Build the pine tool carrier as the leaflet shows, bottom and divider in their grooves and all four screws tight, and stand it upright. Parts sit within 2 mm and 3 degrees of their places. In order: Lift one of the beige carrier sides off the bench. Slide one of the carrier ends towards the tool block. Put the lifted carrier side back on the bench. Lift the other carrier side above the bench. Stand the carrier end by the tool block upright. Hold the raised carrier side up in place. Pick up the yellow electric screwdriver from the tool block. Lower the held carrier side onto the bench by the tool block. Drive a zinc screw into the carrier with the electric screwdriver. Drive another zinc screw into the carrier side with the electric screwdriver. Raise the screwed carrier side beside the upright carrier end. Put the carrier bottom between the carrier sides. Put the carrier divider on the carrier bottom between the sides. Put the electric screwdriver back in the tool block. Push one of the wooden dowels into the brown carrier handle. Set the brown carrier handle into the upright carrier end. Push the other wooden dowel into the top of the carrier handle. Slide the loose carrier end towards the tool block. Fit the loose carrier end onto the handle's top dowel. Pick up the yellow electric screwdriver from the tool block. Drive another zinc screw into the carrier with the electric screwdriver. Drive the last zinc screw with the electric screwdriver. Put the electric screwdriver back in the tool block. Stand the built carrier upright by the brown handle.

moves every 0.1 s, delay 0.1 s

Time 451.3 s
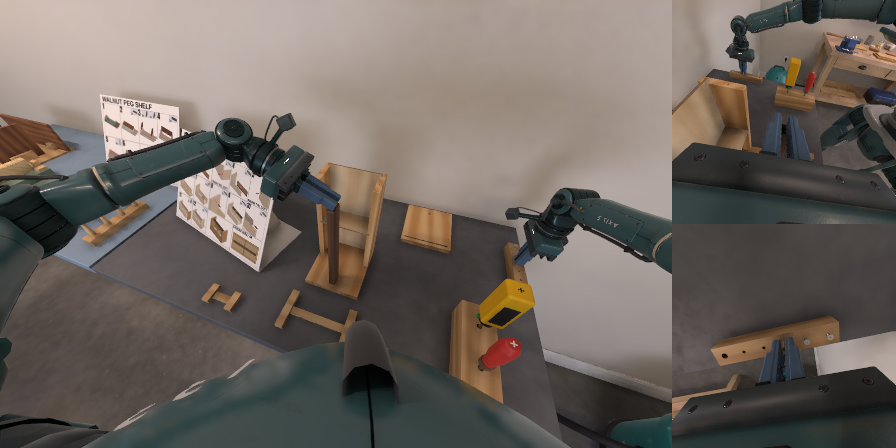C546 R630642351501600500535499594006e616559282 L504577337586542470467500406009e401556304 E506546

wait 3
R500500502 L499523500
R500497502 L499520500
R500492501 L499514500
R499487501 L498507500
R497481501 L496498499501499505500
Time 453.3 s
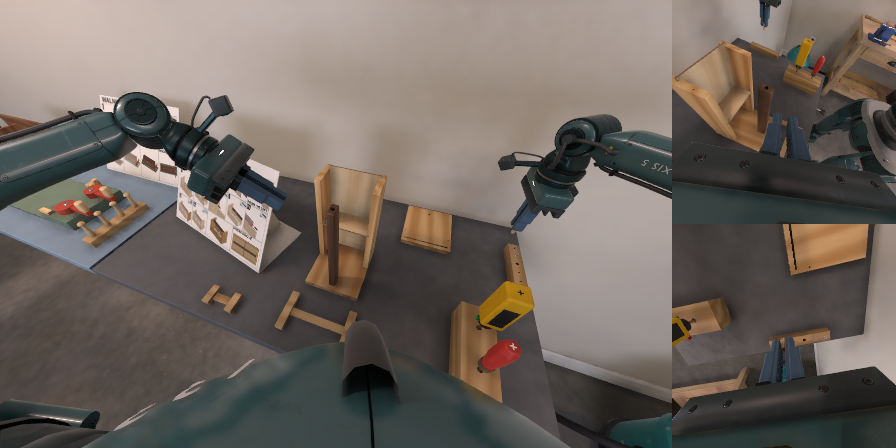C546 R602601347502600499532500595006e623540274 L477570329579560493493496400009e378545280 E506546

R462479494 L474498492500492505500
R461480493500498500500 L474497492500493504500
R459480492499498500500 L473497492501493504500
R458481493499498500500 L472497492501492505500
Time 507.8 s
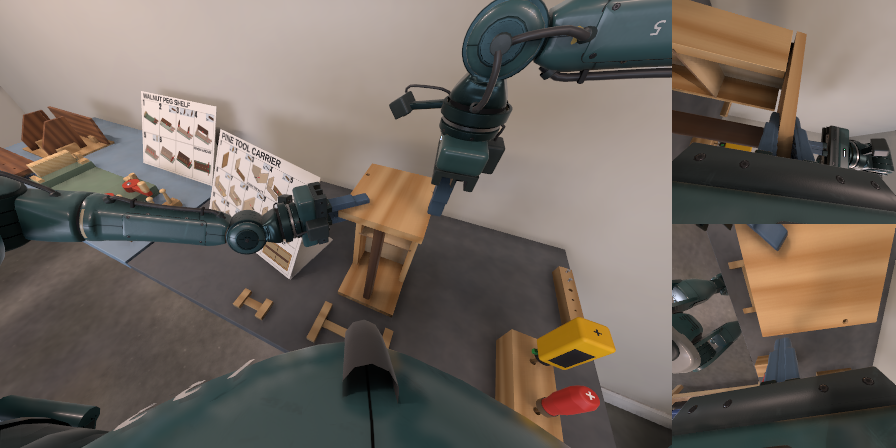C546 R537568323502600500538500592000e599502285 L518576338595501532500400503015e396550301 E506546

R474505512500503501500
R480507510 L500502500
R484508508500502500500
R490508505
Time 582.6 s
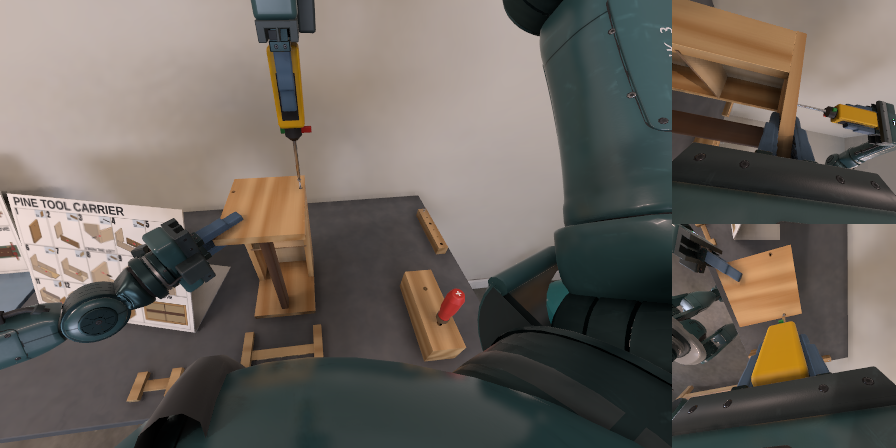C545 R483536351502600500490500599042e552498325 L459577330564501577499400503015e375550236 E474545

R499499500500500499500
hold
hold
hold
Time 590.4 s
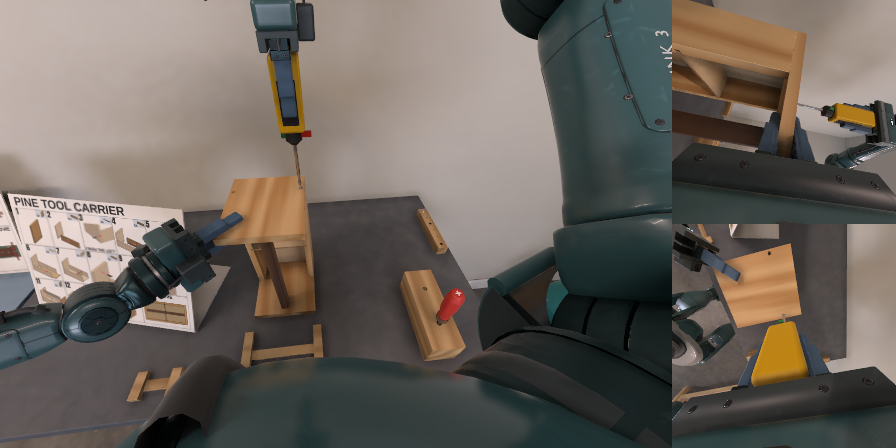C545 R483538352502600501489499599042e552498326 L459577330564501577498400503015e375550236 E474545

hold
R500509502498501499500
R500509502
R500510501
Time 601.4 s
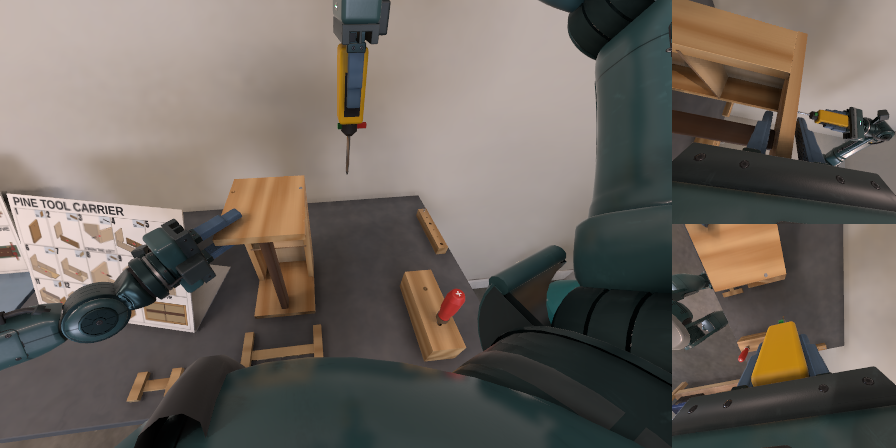C545 R511538361501600500489500599042e576505324 L459577330564502577499400503032e375550236 E474545

R531520519
R530522518
R530524518
R530524519e517513497
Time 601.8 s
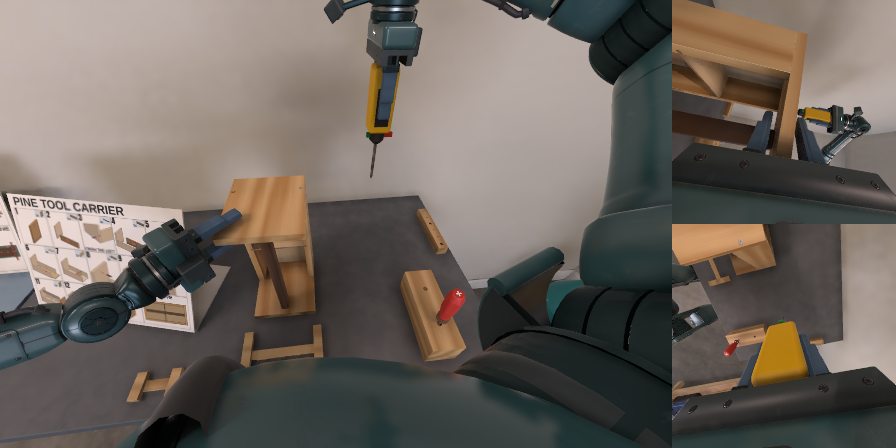C545 R525547369501600500490500599042e584512324 L459577330564502577499400503032e375550236 E474545

R530524521
R529523520
R530523519
R531523517
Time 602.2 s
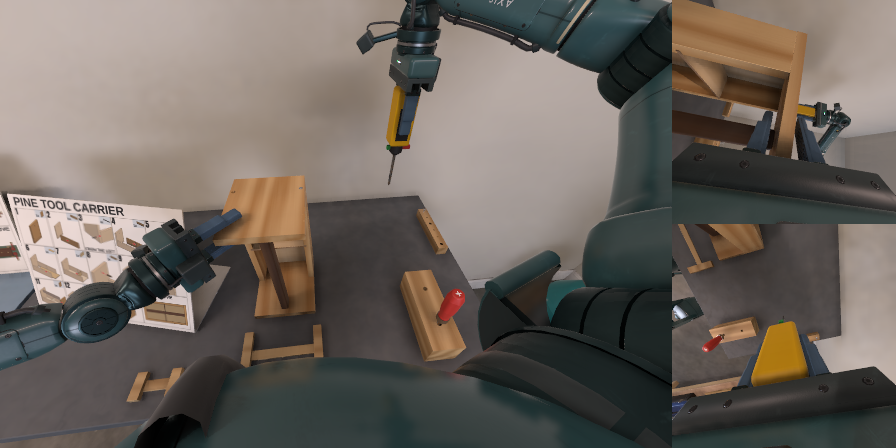C545 R538558377501600500490501599042e590518323 L459578330564502577499400503032e375550236 E474545

R531524517
R530524519
R529523519
R528522519e503507500
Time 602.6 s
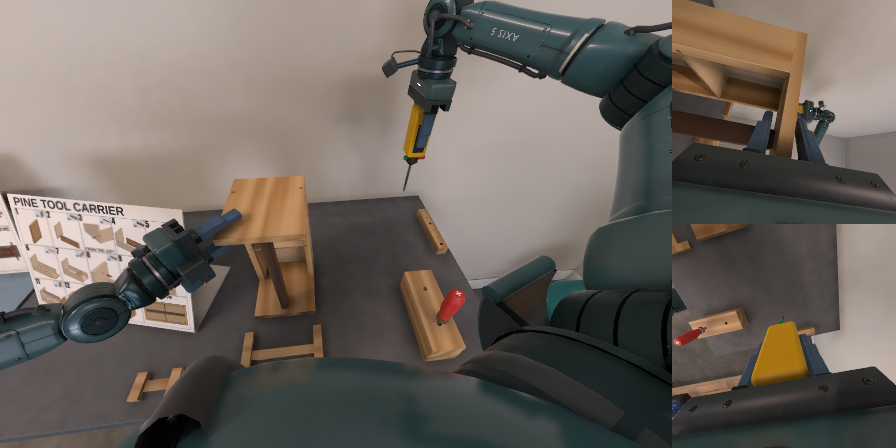C545 R551569386501600500490500599042e593523323 L459578330564502577499400503032e375550236 E474545

R527521517
R525521516
R523522516
R521522517
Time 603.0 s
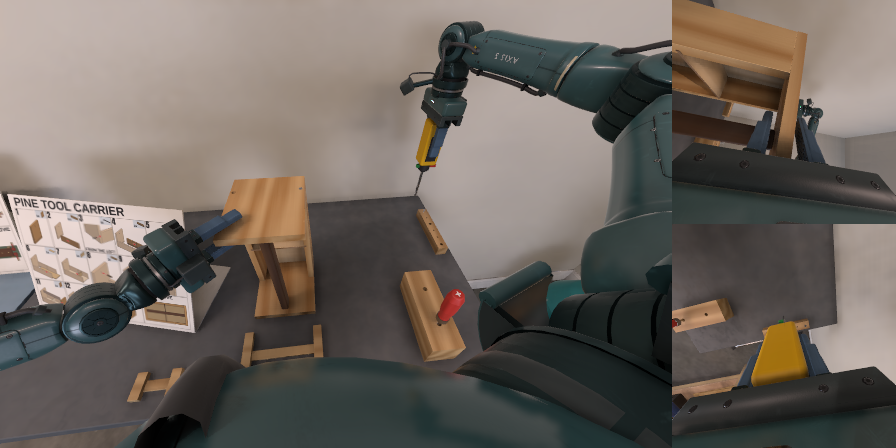C545 R562579393501600499490501599042e593527324 L459578330564502577499400503032e375550236 E474545

R520522517
R519521517
R519521517
R518520516
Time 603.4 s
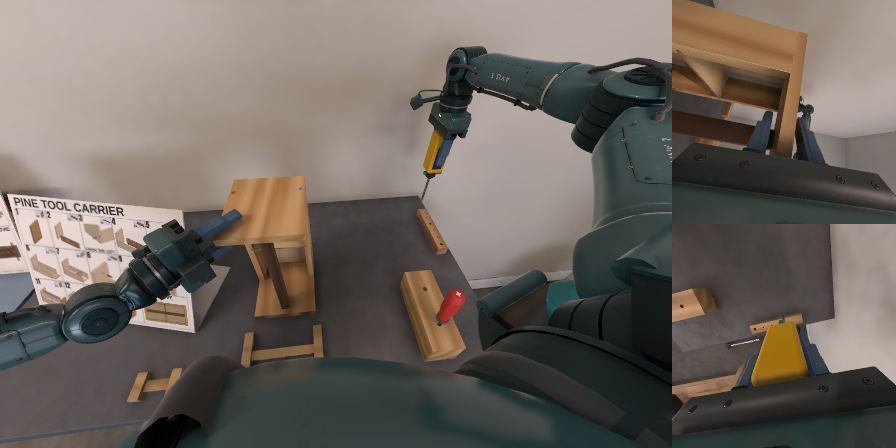C545 R571589400501600499490501599042e589531327 L459578330564502577499400503032e375550236 E474545

R516519514
R512517512
R509515510
R506513508
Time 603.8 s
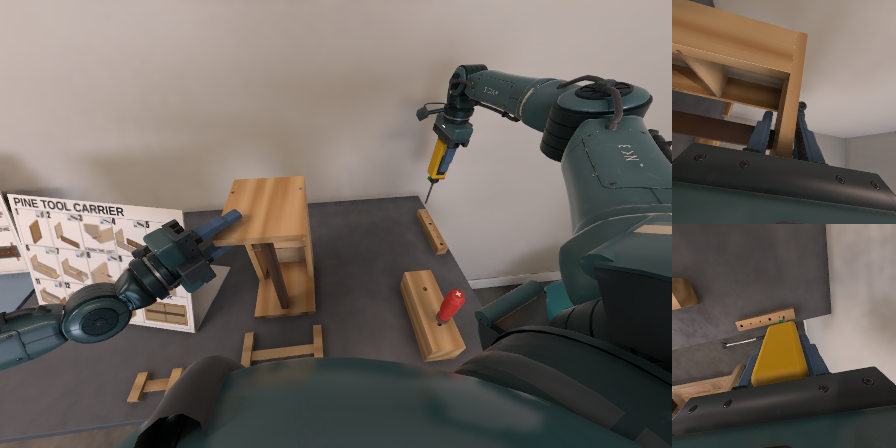C545 R577598406501600500490501599042e582536331 L459578330564502577499400503032e375550236 E474545

R503511505
R501508504
R500505502
R500502502
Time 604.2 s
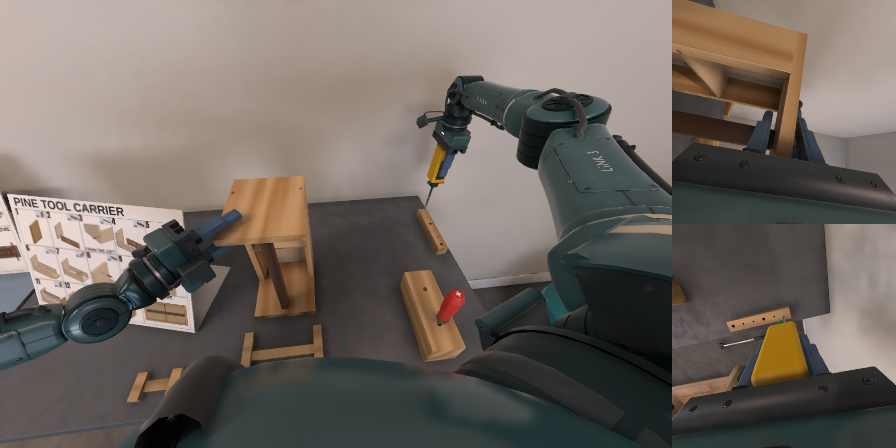C545 R579602409501600500490500599042e578539333 L459578330564502577499400503032e375550236 E474545

hold
R500499500
hold
hold
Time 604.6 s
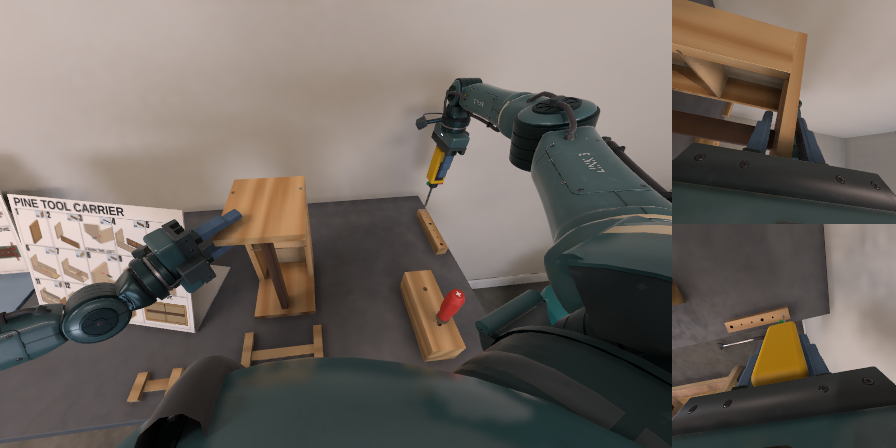C545 R578603409501600500490500599042e578540333 L459578330564502577499400503032e375550236 E474545

R500500499
R500501499
hold
R501500499
hold
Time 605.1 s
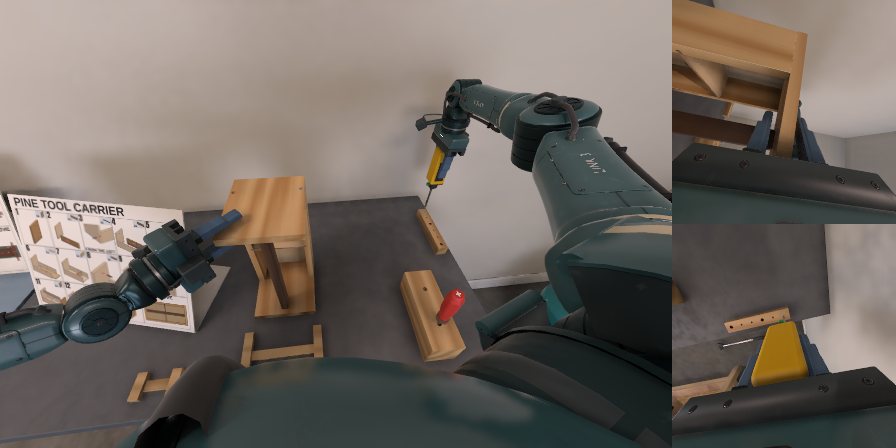C545 R578604409501600500490500599042e578540333 L459578330564502577499400503032e375550236 E474545

hold
hold
R499499500
hold
R500499500
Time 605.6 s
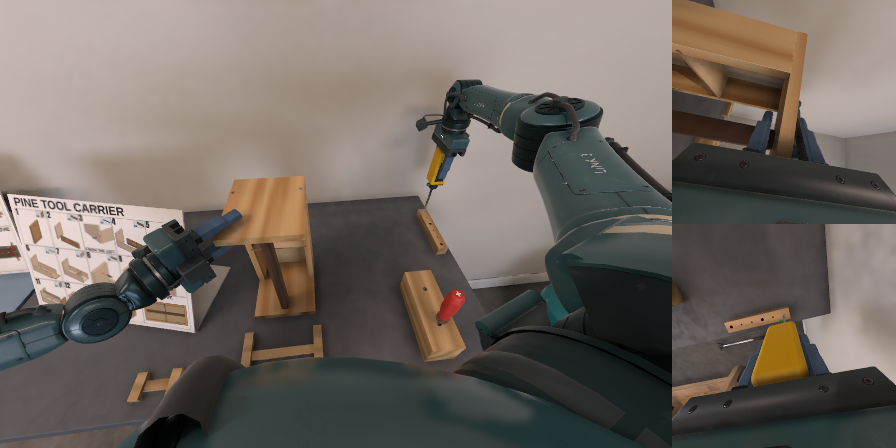C545 R579604409501600500490500599042e578540333 L459578330564502577499400503032e375550236 E474545

hold
hold
hold
R500498500
hold
hold
R500498500
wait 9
R500500499
hold
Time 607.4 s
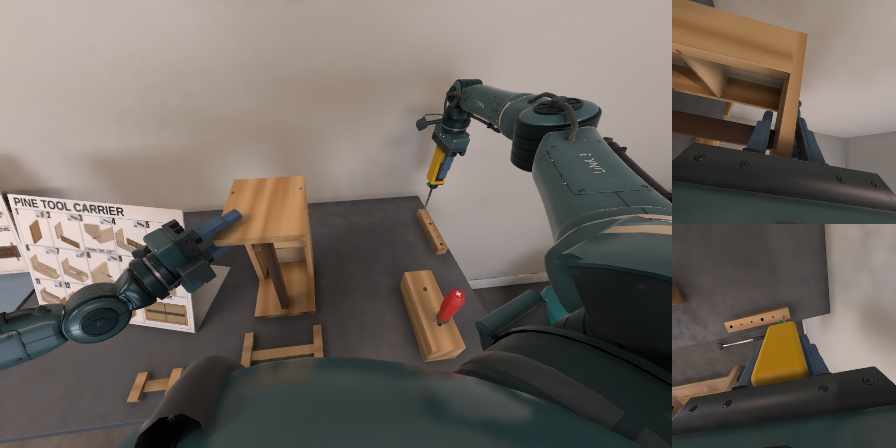C545 R579604409501600500490500599042e578540333 L459578330564502577499400503032e375550236 E474545

R500501500
hold
R499501500
hold
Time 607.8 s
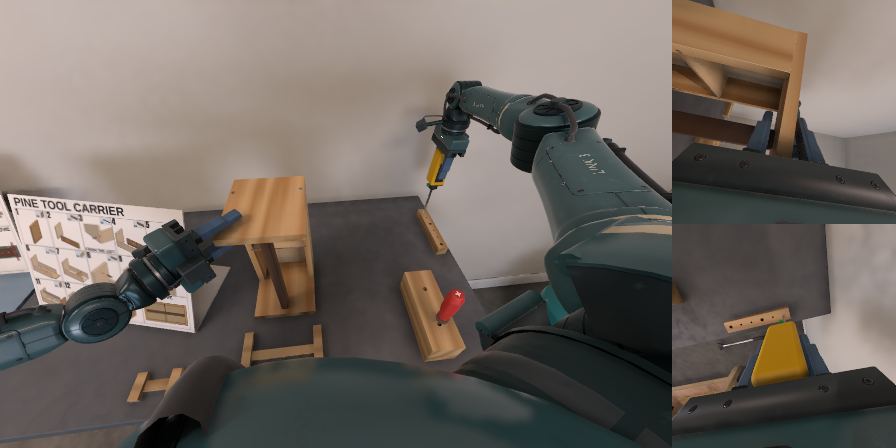C545 R579605409501600500490500599042e578540333 L459578330564502577499400503032e375550236 E474545

R500501499
R500501500
R500501500
hold
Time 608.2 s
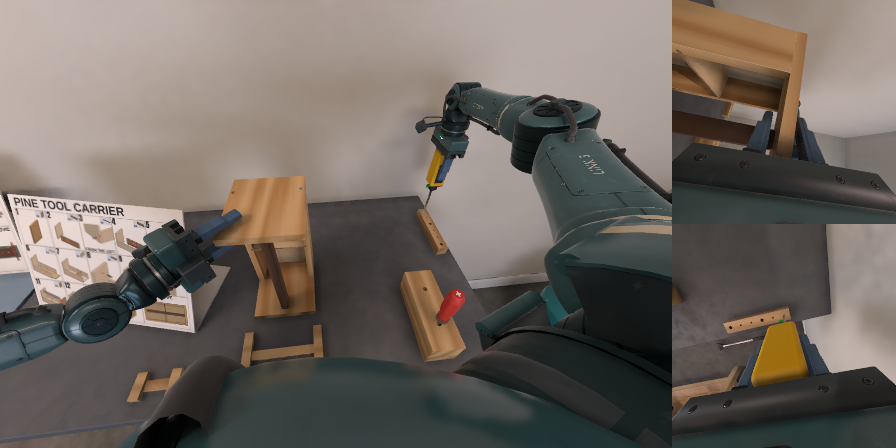C545 R579605409501600500490500599042e578541333 L459578330564502577499400503032e375550236 E474545

R500500499
R500501499
R500501500
R500501500
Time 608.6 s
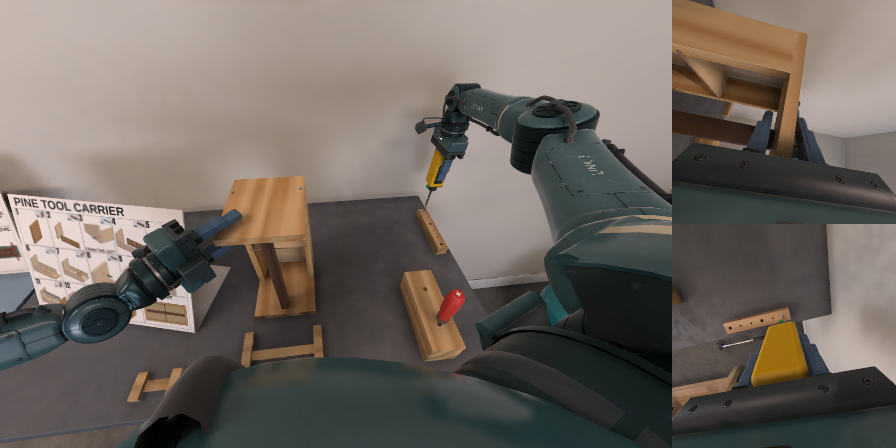C545 R579606409501600500490500599042e578541333 L459578330564502577499400503032e375550236 E474545

hold
R500500500
hold
R500501500
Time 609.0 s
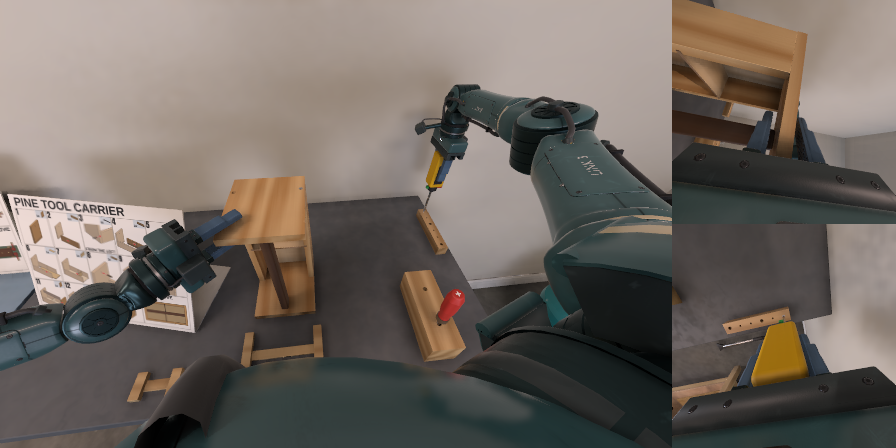C545 R579606409501600500490500599042e578541333 L459578330564501577499400503032e375550236 E474545

hold
R500499500
hold
hold
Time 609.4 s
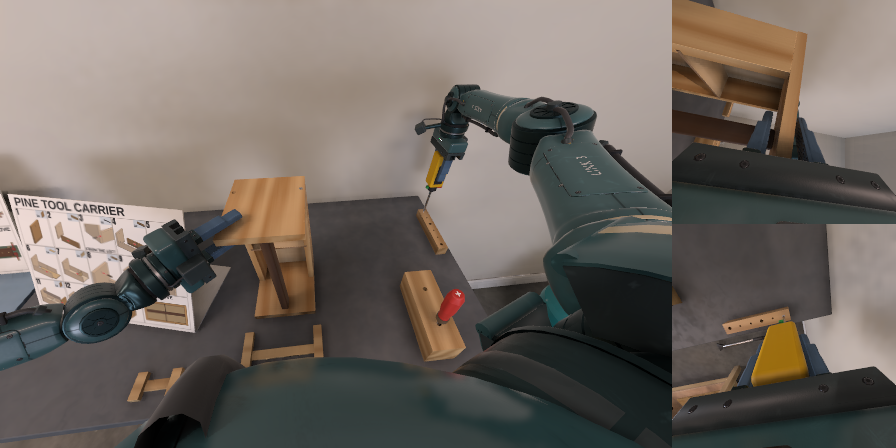C545 R579606409501600500490500599042e578541333 L459578330564502577499400503032e375550236 E474545

hold
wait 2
R500500500
hold
hold
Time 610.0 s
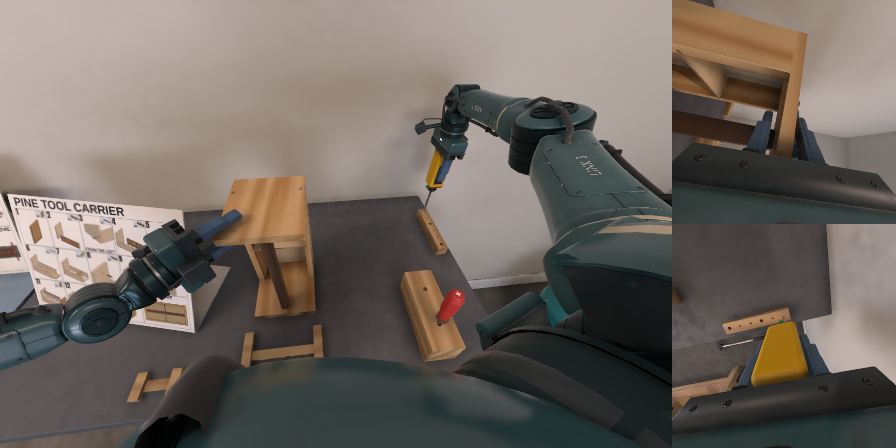C545 R579606409501600500490500599042e578541333 L459578330564501577499400503032e375550236 E474545

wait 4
R500501500
hold
R500500500
hold
hold
hold
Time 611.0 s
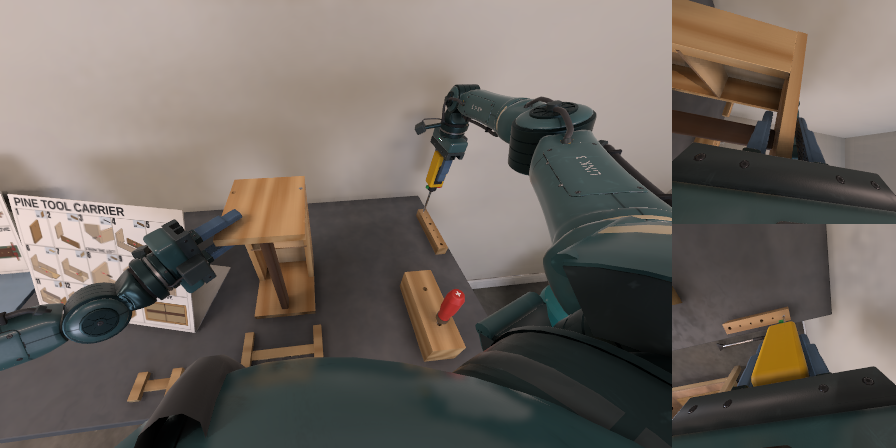C545 R579606409501600500490500599042e578541333 L459578330564501577499400503032e375550236 E474545

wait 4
R500499500
R500498500
R500497500
R499496500
R499496500
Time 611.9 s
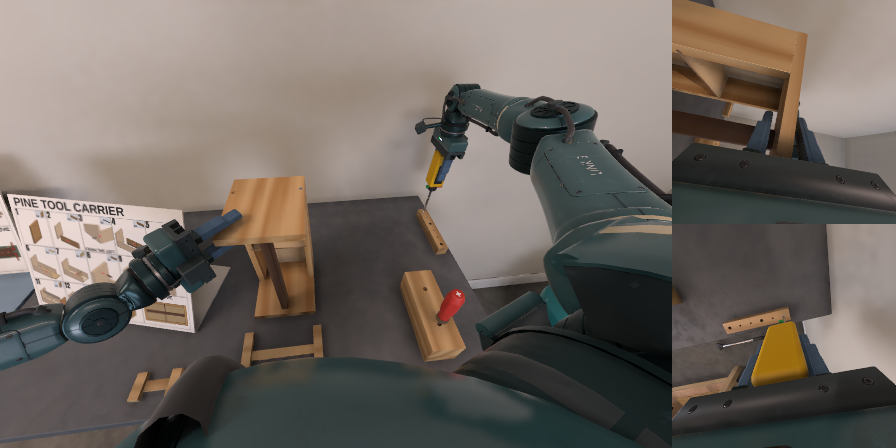C545 R579606409501600500490500599042e578541333 L459578330564502577499400503032e375550236 E474545

hold
hold
hold
hold
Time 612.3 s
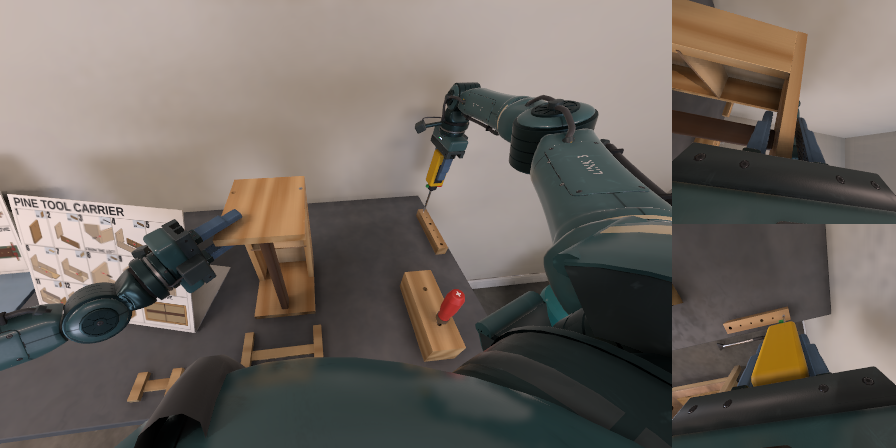C545 R578605409501600500490500599042e578541333 L459578330564502577499400503032e375550236 E474545

hold
hold
hold
hold
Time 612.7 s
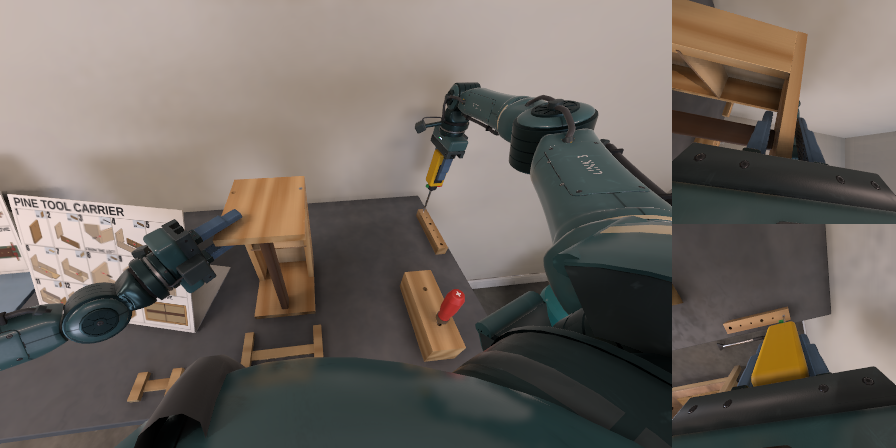C545 R578605409501600500490500599042e578541333 L459578330564502577499400503032e375550236 E474545

hold
hold
hold
R501499500
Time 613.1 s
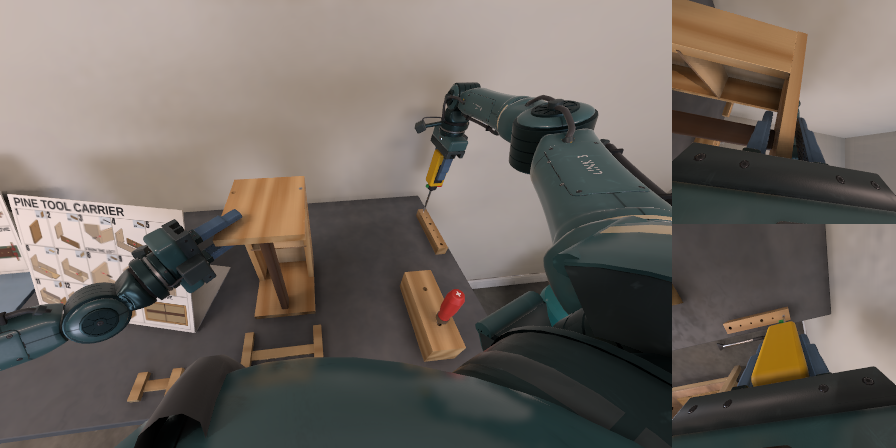C545 R578605409501600500490500599042e578541333 L459578330564502577499400503032e375550236 E474545

hold
hold
hold
hold
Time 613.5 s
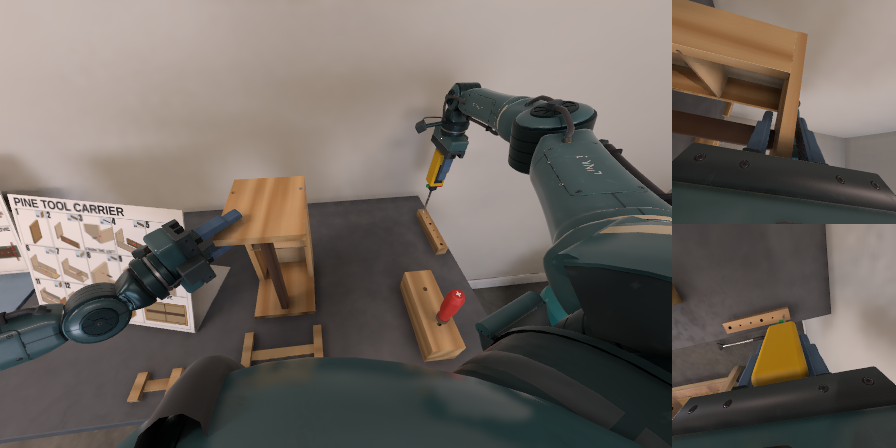C545 R579606409501600500490500599042e578541333 L459578330564502577499400503032e375550236 E474545

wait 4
R500498499
hold
hold
hold
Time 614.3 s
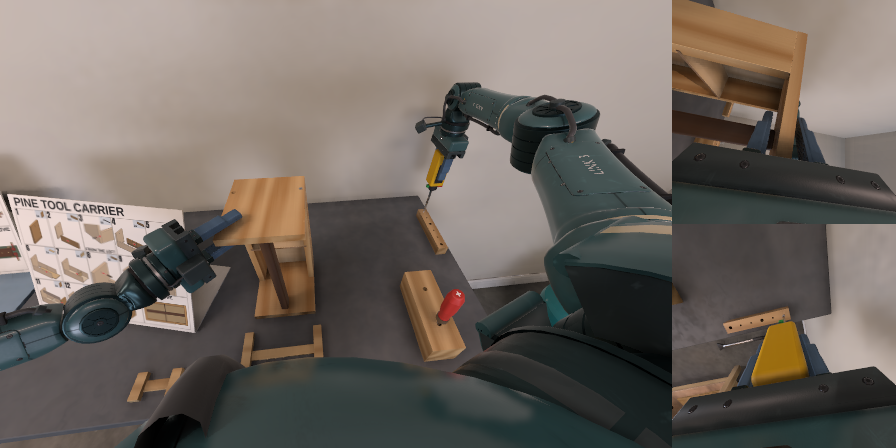C545 R579605409501600500490500599042e578541333 L459578330564502577499400503032e375550236 E474545

hold
R500499499
hold
hold
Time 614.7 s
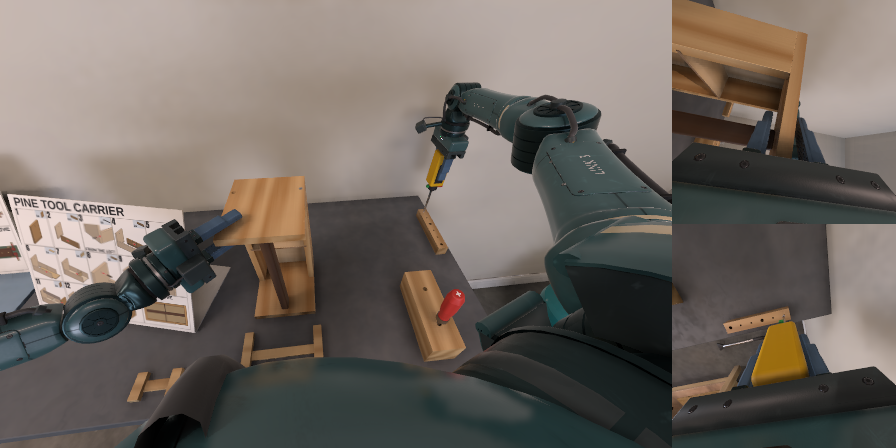C545 R579605408501600500490500599042e579541333 L459578330564502577499400503032e375550236 E474545

hold
hold
R500499500
hold
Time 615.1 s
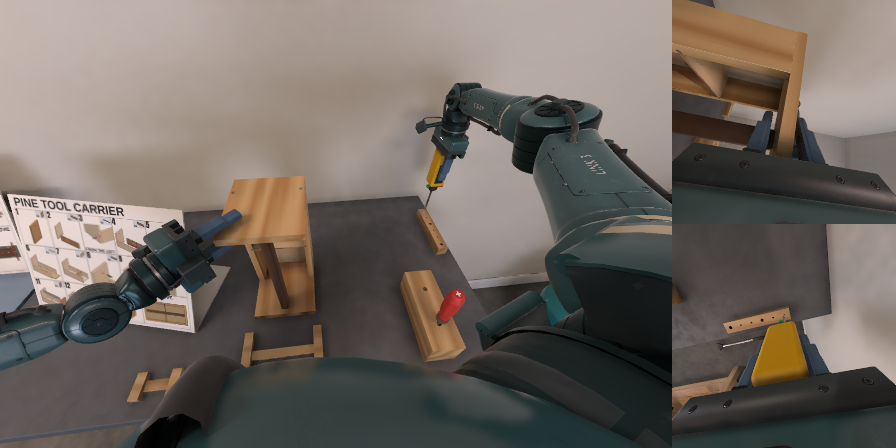C545 R579605408501600500490500599042e579541333 L459578330564502577499400503032e375550236 E474545

R499499500500500499500
hold
hold
hold
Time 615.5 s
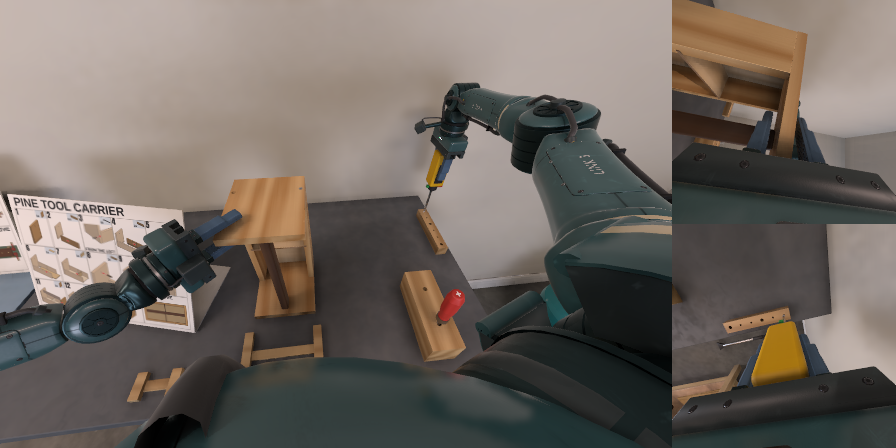C545 R579606409502600500490500599042e578541333 L459578330564502577499400503032e375550236 E474545

hold
hold
hold
hold
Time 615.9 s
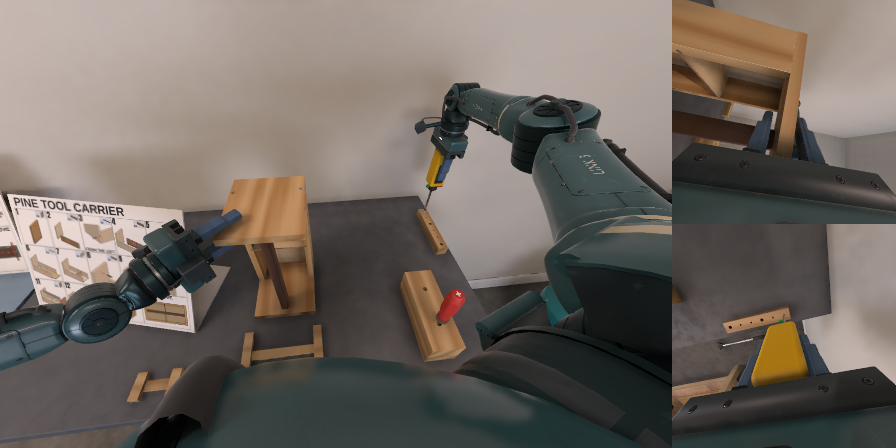C545 R579606409502600500490500599042e578541333 L459578330564502577499400503032e375550236 E474545

hold
hold
hold
hold
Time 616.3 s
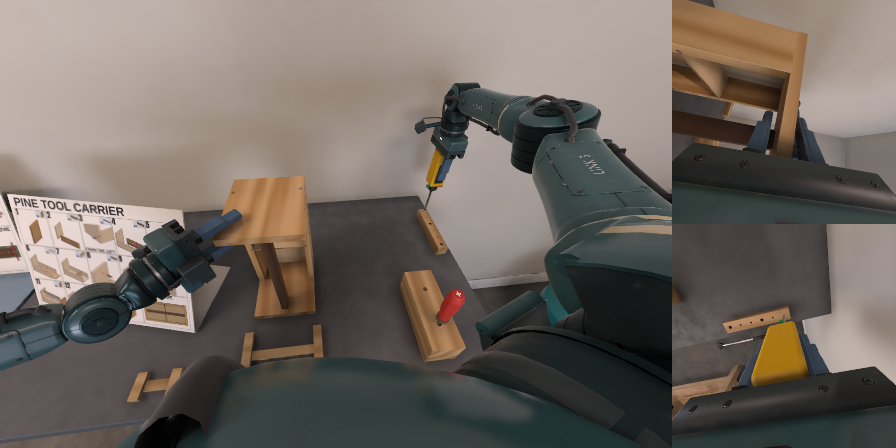C545 R579606409502600500490500599042e578541333 L459578330564502577499400503032e375550236 E474545

hold
hold
hold
hold
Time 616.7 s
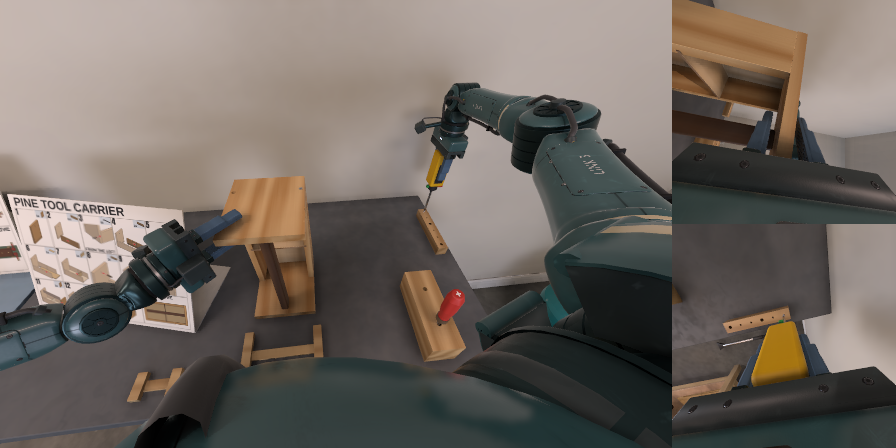C545 R579606409502600500490500599042e578541333 L459578330564502577499400503032e375550236 E474545

hold
hold
hold
hold
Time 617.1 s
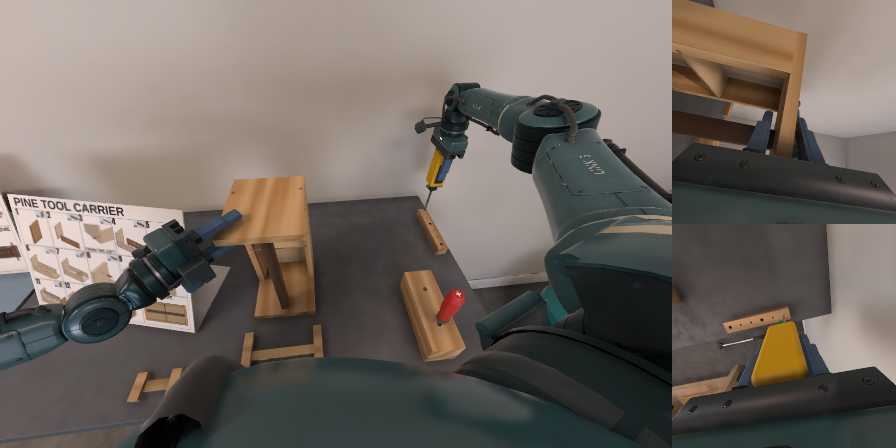C545 R579606409502600500490500599042e578541333 L459578330564502577499400503032e375550236 E474545

hold
hold
hold
hold
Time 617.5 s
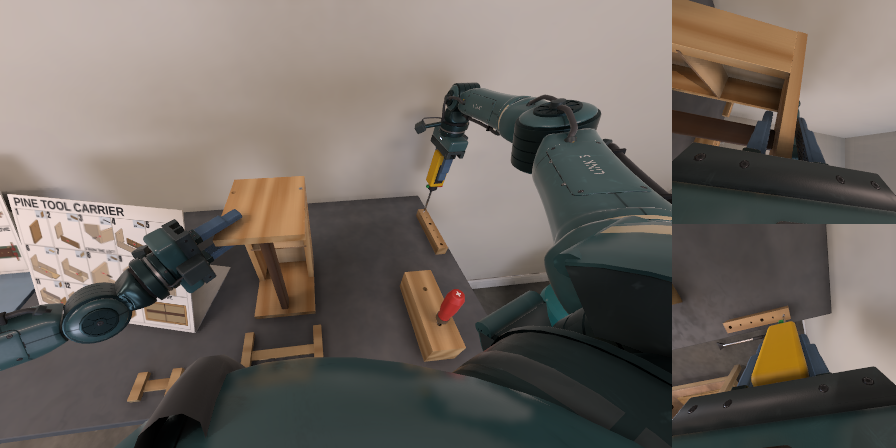C545 R579606409502600500490500599042e578541333 L459578330564502577499400503032e375550236 E474545

R499498499
hold
hold
hold
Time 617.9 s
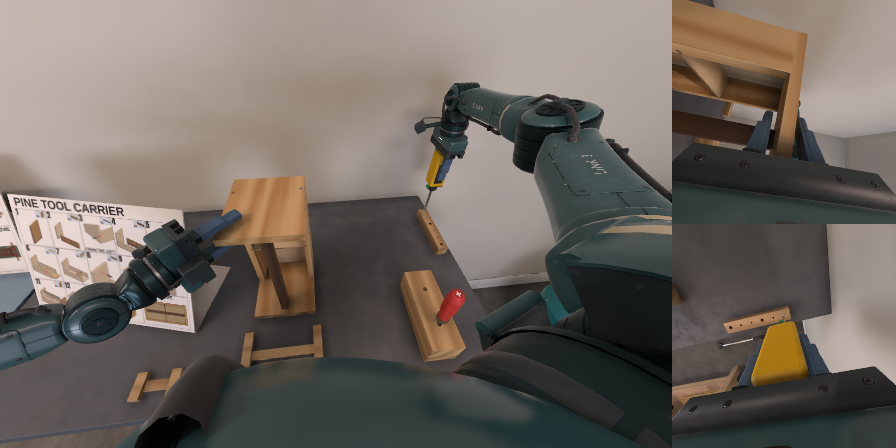C545 R578605408502600500490500599042e579540333 L459578330564502577499400503032e375550236 E474545

hold
hold
hold
R500499500
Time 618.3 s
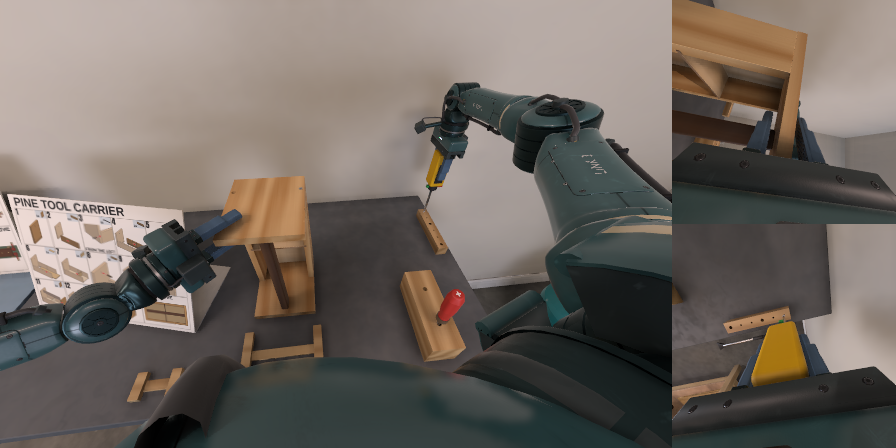C545 R578605408502600500490500599042e579540333 L459578330564502577499400503032e375550236 E474545

hold
hold
hold
hold
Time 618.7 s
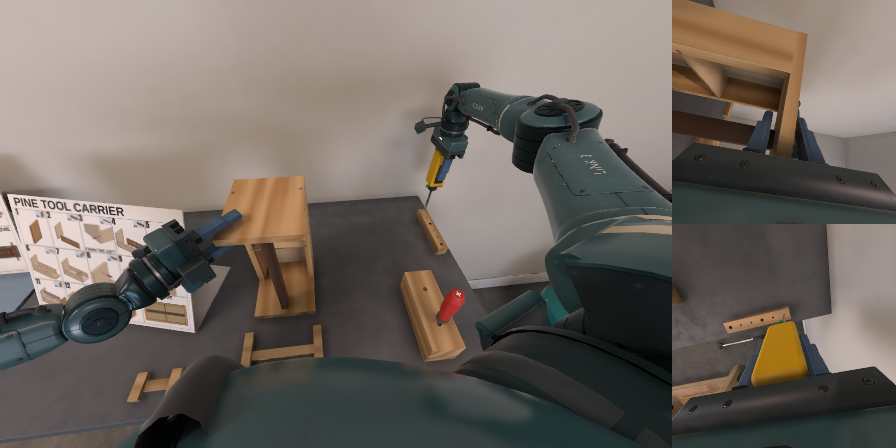C545 R579605408502600500490500599042e579540333 L459578330564502577499400503032e375550236 E474545

hold
hold
hold
hold
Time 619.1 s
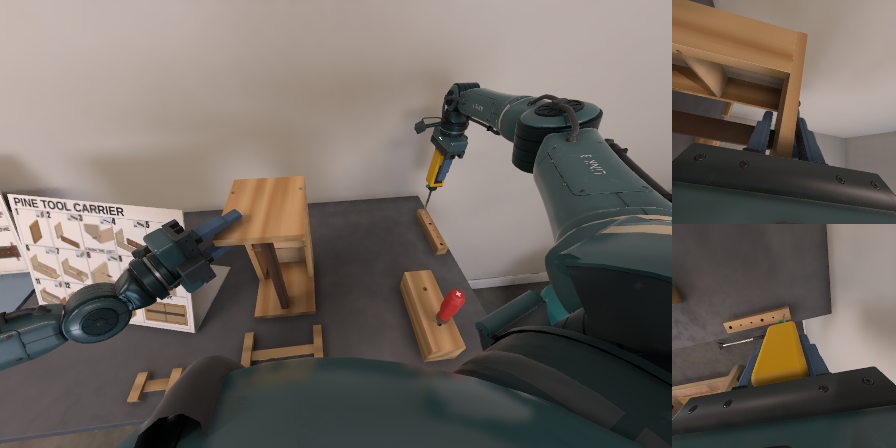C545 R578605408502600500490500599042e579540333 L459578330564502577499400503032e375550236 E474545

hold
R500499500
R500500500
R500501500
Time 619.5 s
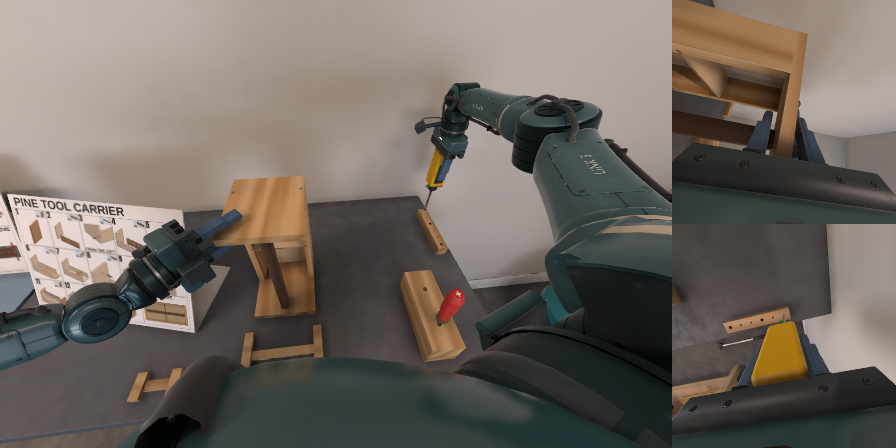C545 R579606408502600500490500599042e579541333 L459578330564502577499400503032e375550236 E474545

hold
R499500500
R499501500
hold
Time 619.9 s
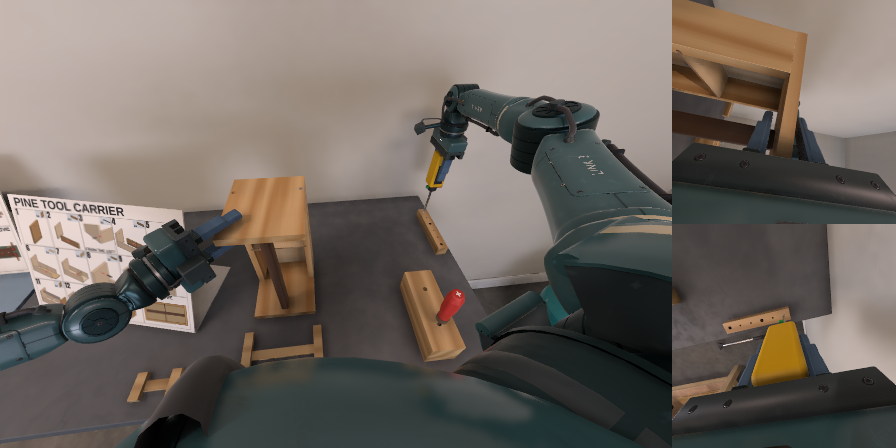C545 R578606409502600500490500599042e578541333 L459578330564502577499400503032e375550236 E474545

R500501500
R500499500
hold
hold
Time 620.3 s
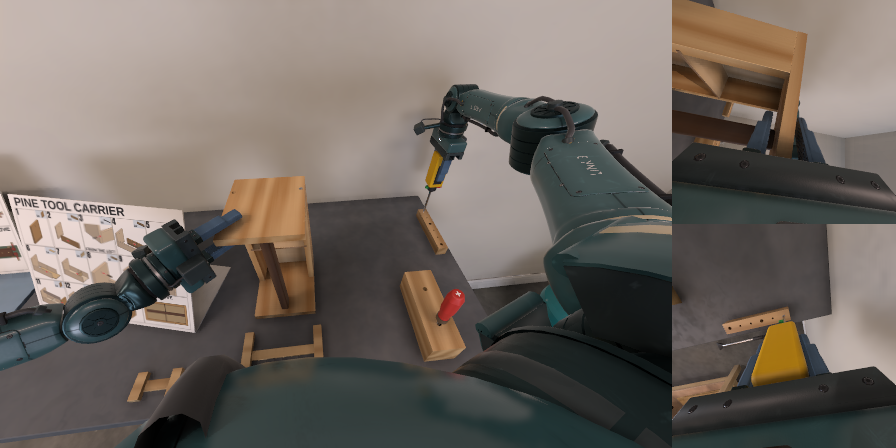C545 R578606409502600500490500599042e578541333 L459578330564502577499400503032e375550236 E474545

hold
hold
hold
R500500500
R500501500
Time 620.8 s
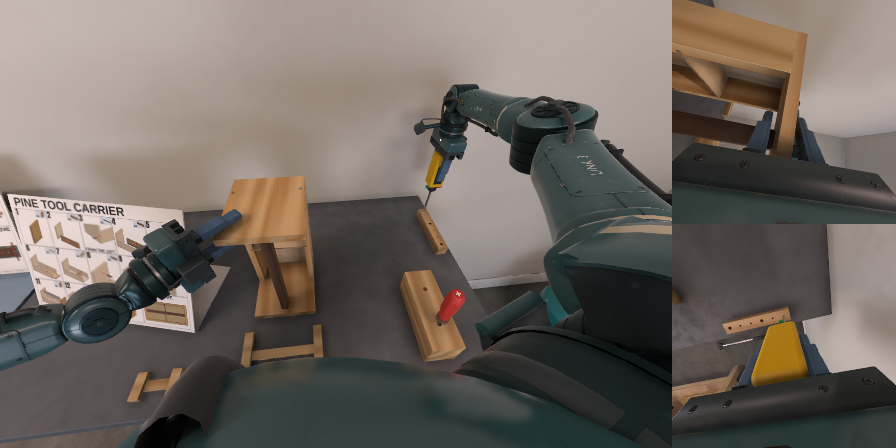C545 R578606409502600500490500599042e578541333 L459578330564502577499400503032e375550236 E474545

hold
R500502500
hold
hold
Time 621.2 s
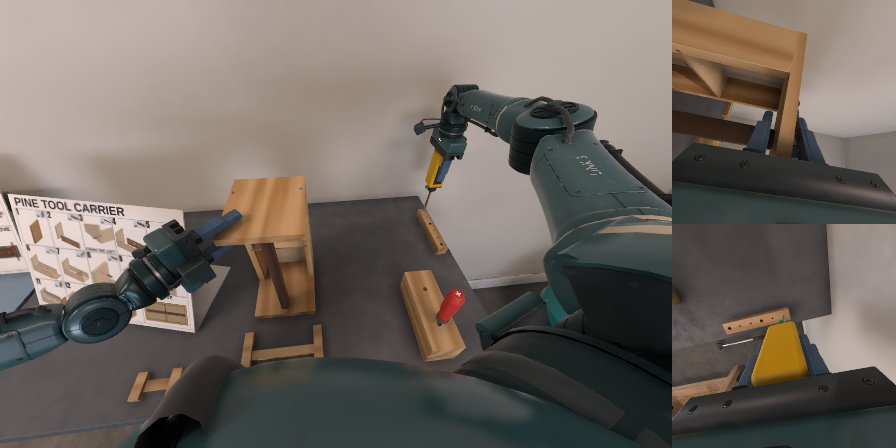C545 R578606409502600500490500599042e578541333 L459578330564501577499400503032e375550236 E474545

hold
R500501500
hold
hold
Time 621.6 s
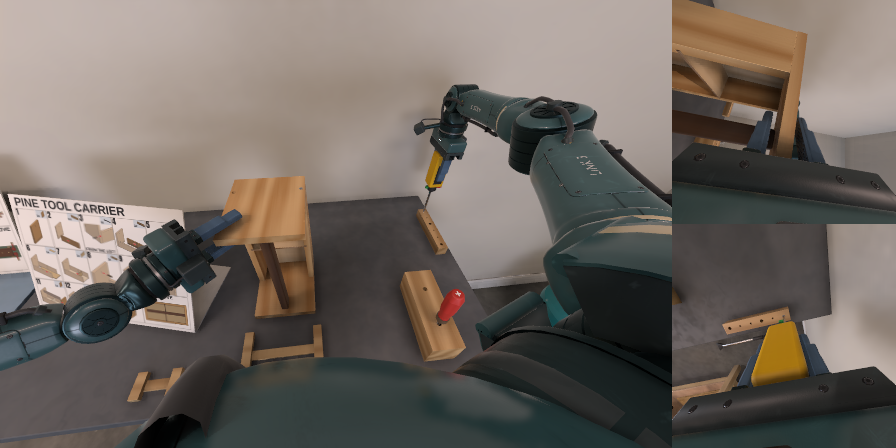C545 R578606409502600500490500599042e578541333 L459578330564501577499400503032e375550236 E474545

hold
R500502500
hold
R500501500
